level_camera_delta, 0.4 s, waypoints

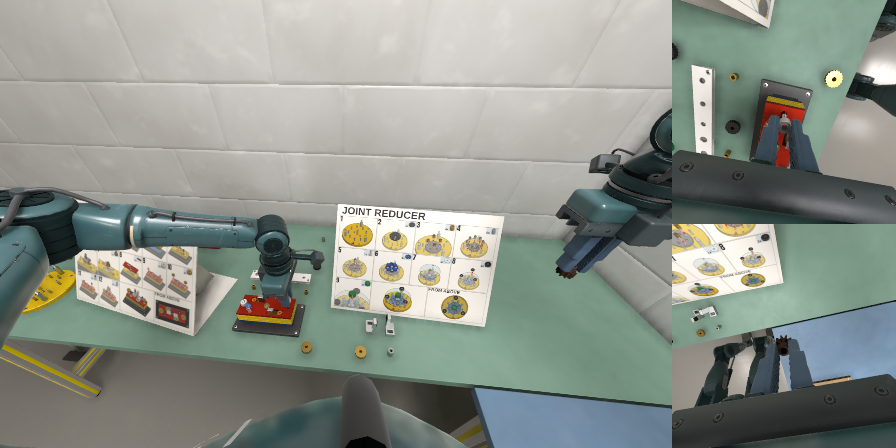R 380 269 243, 1 100 -1, 100 -1 -9, 13. L -123 490 325, 0 100 0, -10 0 -100, 14. Base. Head 5 38. Camera 596, 0 62 79, 100 0 0

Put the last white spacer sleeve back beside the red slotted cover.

R500500500500500500487 L500503500501500500486 B500500500
